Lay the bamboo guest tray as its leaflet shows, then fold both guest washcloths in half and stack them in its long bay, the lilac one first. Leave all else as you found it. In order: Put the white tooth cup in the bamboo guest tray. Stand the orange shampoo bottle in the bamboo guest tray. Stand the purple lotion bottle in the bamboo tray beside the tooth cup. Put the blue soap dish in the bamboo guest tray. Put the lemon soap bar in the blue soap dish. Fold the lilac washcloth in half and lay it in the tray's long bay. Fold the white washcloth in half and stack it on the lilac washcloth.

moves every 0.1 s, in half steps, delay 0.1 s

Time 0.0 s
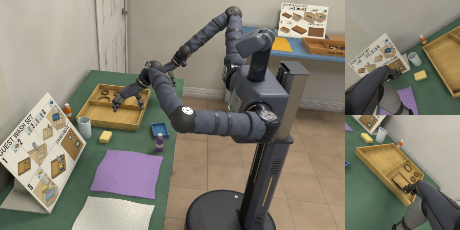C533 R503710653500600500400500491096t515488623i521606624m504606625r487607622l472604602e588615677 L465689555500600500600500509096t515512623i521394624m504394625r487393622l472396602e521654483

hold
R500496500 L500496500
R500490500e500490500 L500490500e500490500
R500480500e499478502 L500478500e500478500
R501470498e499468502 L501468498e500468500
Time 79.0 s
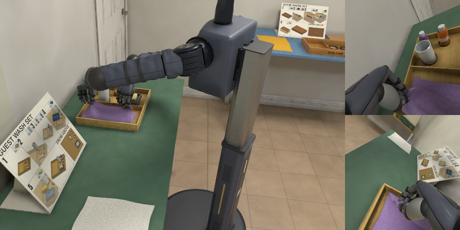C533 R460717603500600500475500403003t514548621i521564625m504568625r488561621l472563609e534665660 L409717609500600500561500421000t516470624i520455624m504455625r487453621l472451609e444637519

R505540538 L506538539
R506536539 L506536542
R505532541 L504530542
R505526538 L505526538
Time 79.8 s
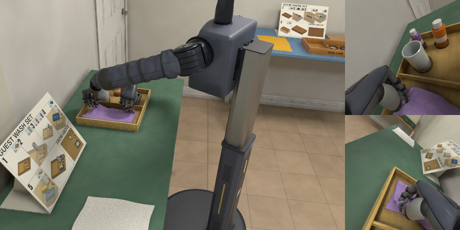C533 R461729616500600500475500403003t514548621i521564625m504568625r488561621l472563609e539668661 L411730623500600500561500421000t516470624i520455624m504455625r487453621l472451609e448645535

L500500500
hold
hold
hold
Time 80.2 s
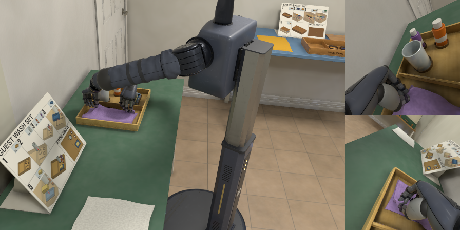C533 R461729616500600500475500403003t514548621i521564625m504568625r488561621l472563609e539668661 L411730623500600500561500421000t516470624i520455624m504455625r487453621l472451609e448645535

hold
hold
hold
hold
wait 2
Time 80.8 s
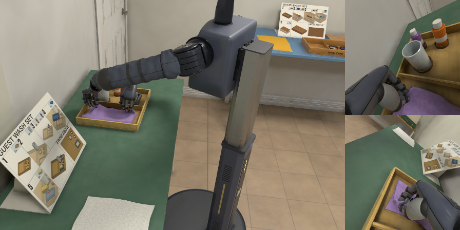C533 R461729616500600500475500403003t514548621i521564625m504568625r488561621l472563609e539668661 L411729623500600500561500421000t516470624i520455624m504455625r487453621l472451609e448645535

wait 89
R498498487 L498496487
R494494476 L494494476
R495494481 L494496479
R499498492
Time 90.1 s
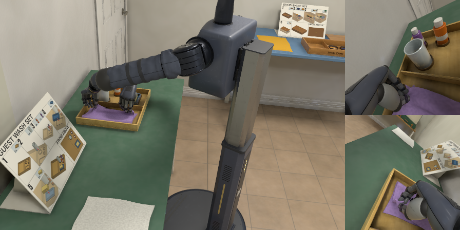C533 R461729613500600500475500403003t514548621i521564625m504568625r488561621l472563609e538668660 L410729620500600500561500421000t516470624i520455624m504455625r487453621l472451609e447645533

hold
hold
hold
hold
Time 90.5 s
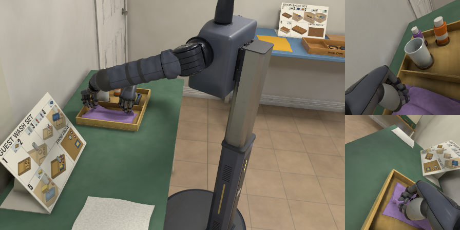C533 R461729613500600500475500403003t514548621i521564625m504568625r488561621l472563609e538668660 L410729620500600500561500421000t516470624i520455624m504455625r487453621l472451609e447644532

R501478490 L499478489
R499456483 L498456480
R498444477e490480512 L498442475500502500500
R499440476 L499438473
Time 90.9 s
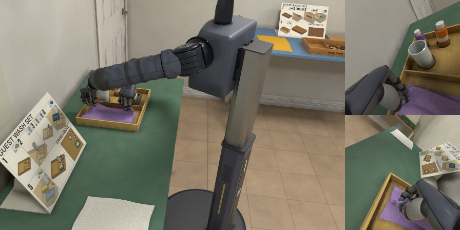C533 R460723610500600500475500403003t514548621i521564625m504568625r488561621l472563609e537667661 L410723617500600500561500421000t516470624i520455624m504455625r487453621l472451609e446642528

R499438473 L498436472
R498440472 L496440468
R499444467500500497500 L497444463
R496454465 L497454461
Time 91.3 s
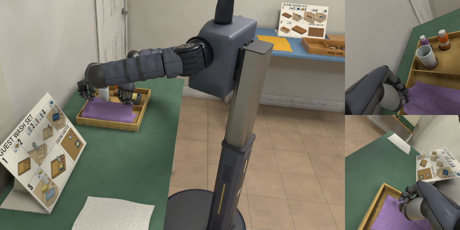C533 R460710604500600500475500403003t514548621i521564625m504568625r488561621l472563609e534663663 L409710610500600500560500420000t516470624i520455624m504455625r487453621l472451609e443634519

R496486465 L497484463
R497518469 L496518471
R499546486 L498546490
R499560507 L499560510
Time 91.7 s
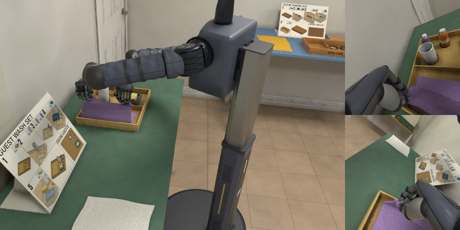C533 R459708597501600500475500403003t514548621i521564625m504568625r488561621l472563609e531662660 L408709603500600500560500420000t516470624i520455624m504455625r487453621l472451609e443631511

R502562525 L504562529
R506556536 L506556539
R508550543 L507548545
R508546546 L507544548
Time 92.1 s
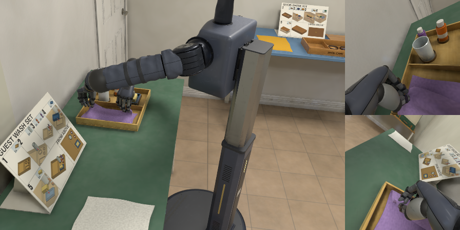C533 R460722603501600500474500403003t514548621i521564625m504568625r488561621l472563609e534666658 L409722609500600500560500420000t516470624i520455624m504455625r487453621l472451609e444638519

R507538545 L505538546
R503530539 L503532539
R503518524 L501516524
hold
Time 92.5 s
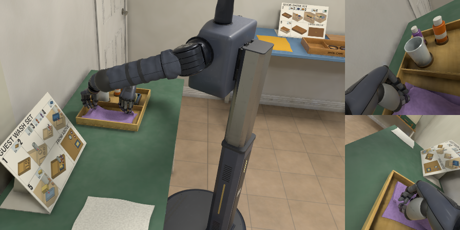C533 R461729612501600500474500403003t514548621i521564625m504568625r488561621l472563609e537668659 L410729619500600500560500420000t516470624i520455624m504455625r487453621l472451609e447644530

hold
R500498497 L501498498
hold
hold
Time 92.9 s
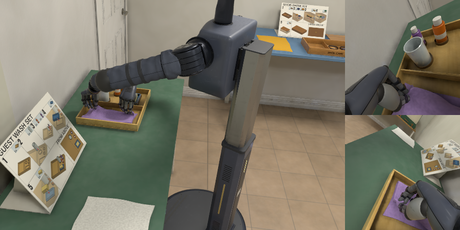C533 R461729612501600500474500403003t514548621i521564625m504568625r488561621l472563609e537668660 L410729619500600500560500420000t516470624i520455624m504455625r487453621l472451609e447645532

hold
L500500500
hold
Lt502476492
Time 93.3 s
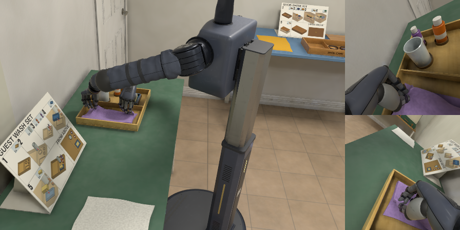C533 R461729612501600500474500403003t514548621i521564625m504568625r488561621l472563609e537668660 L410729619500600500560500420000t516470624i520455624m504455625r487453621l472451609e447645532

Rt502505497i500492497m500496499r500502500l500502500 Lt501482495i501503499m500499499r500495501l499495500
Rt501490501i500499499m500498499r500505500l500505500 Lt500494498i501488502m500485501r500489501l499487501
Rt501480503i500503500m499500500r500507500l500506500 Lt499503500i501480502m500482501r499481500l500480501
Rt501479503i500505500r500507501 Lt499509501i500481501m501486500r500485500l501485500
Rt500485502i500504501m500501501 Li500486500m500490500r500490499l501493499
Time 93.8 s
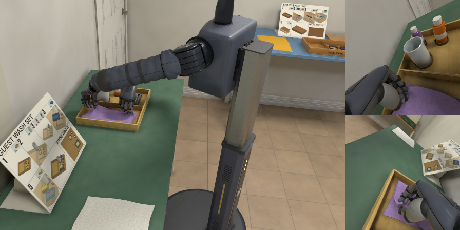C533 R461729612501600500475500403011t515539623i521564625m504567625r488565621l472568610e537668659 L410729619500600500560500420006t515465623i521445626m504442626r487442622l471439610e447645532

Rt500494501r500501500 Li500495499r501496500l501497499
Rt500499500 Lt500501500
hold
hold
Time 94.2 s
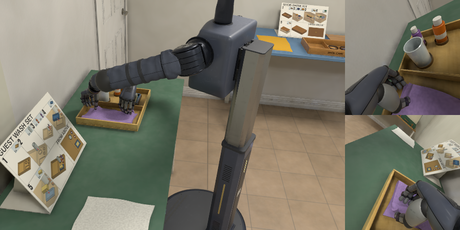C533 R461729612501600500475500403027t515525625i521568626m504568625r488568621l472570609e537668660 L410729619500600500560500420027t515474624i521433625m504433626r488432622l472430609e447645532

Rt500497500i500504500m500504500r500504500l500504500 Lt500504500i500496501m500496500r500496500l500496500
R500492500t500491500i500509500m500509500r500509500l500509500 L500494500t500509500i500491501m500491500r500491500l500491500
R500484500t500492500 L500486500i500492500
R500476500e501488514 L500474500
R500470500 L500468500
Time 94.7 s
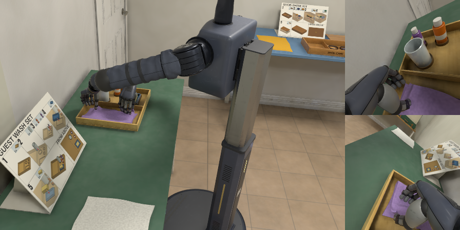C533 R461728612501600500475500403041t515519624i521575626m504575626r488576622l472577610e537668660 L410728619500600500560500420041t515481624i521425626m504425626r488425622l472422610e447644531

R500468500 L498468499
R502472501500502500500 L501472498
R500484500 L502482501
R500494500 L500492500
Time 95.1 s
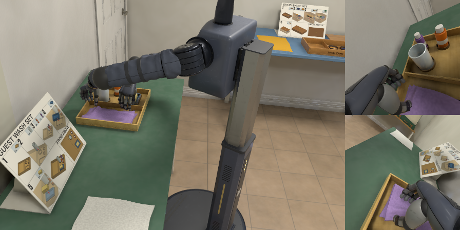C533 R461721612500600500474500403044t515518624i521577626m504577626r488577621l472578609e537665663 L410722619500600500560500420044t515483624i521424625m504424626r488423622l472421609e445641529

hold
hold
R504494495500502500500t500499500i500501500m500501500r500501500l500502500 L504484495500498500500i500499500m500499499r500499500l500499500
R508486491500508500500 L512462492
